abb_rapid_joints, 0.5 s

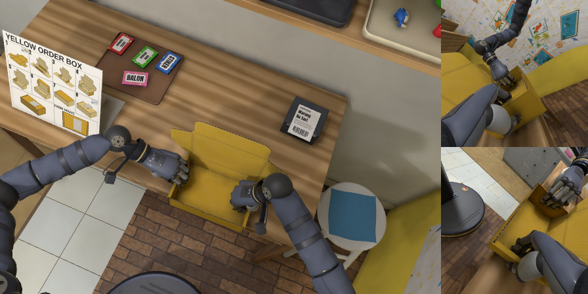R joints 57 36 -66 94 76 -81 -44, 497 -140 828, 3 -32 -95, -6 95 -32, 5, tips 17 37 123, 24 56 124, 5 57 123, -12 58 120, -27 59 108. L joints 40 43 -52 95 106 -57 -64, 482 86 846, 1 -37 -93, -3 93 -37, 4, tips 16 -39 122, 20 -58 125, 5 -59 124, -12 -62 120, -27 -64 109. Torso joints 677. Base. Camera 223 -83 1812, 40 9 -91, 38 -92 8
T_ROB_R: MoveAbsJ [56.7,36.3,-65.9,94.0,76.3,-80.7,-43.6], vmax, fine, tool0;
T_ROB_R: g_MoveTo 4.7;
T_ROB_R: Set_thumb [17.0,36.9,123.1];
T_ROB_R: Set_index [24.0,56.3,123.7];
T_ROB_R: Set_middle [4.6,56.9,122.5];
T_ROB_R: Set_ring [-12.2,58.1,119.9];
T_ROB_R: Set_little [-26.8,58.5,108.3];
T_ROB_L: MoveAbsJ [40.0,42.9,-52.1,94.8,105.7,-56.9,-63.7], vmax, fine, tool0;
T_ROB_L: g_MoveTo 4.3;
T_ROB_L: Set_thumb [15.9,-39.2,122.2];
T_ROB_L: Set_index [20.3,-57.8,124.7];
T_ROB_L: Set_middle [4.6,-59.2,123.9];
T_ROB_L: Set_ring [-11.8,-61.9,120.0];
T_ROB_L: Set_little [-27.4,-64.3,109.4];
Set_torso [676.6];
Set_base [0.0,0.0,0.0];

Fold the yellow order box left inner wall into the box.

T_ROB_R: MoveAbsJ [56.3,36.1,-66.6,93.4,75.8,-80.8,-43.9], vmax, fine, tool0;
T_ROB_R: g_MoveTo 0.0;
T_ROB_R: Set_thumb [20.6,70.3,105.9];
T_ROB_R: Set_index [20.3,39.7,116.3];
T_ROB_R: Set_middle [4.7,51.4,120.5];
T_ROB_R: Set_ring [-12.2,58.0,119.9];
T_ROB_R: Set_little [-26.7,59.1,108.8];
T_ROB_L: MoveAbsJ [44.4,42.0,-56.1,96.1,98.7,-58.4,-55.6], vmax, fine, tool0;
T_ROB_L: g_MoveTo 0.1;
T_ROB_L: Set_thumb [19.2,-68.3,107.8];
T_ROB_L: Set_index [19.8,-40.8,117.5];
T_ROB_L: Set_middle [4.8,-52.7,121.2];
T_ROB_L: Set_ring [-12.1,-61.6,119.8];
T_ROB_L: Set_little [-26.7,-60.4,108.6];
Set_base [0.1,0.0,0.0];
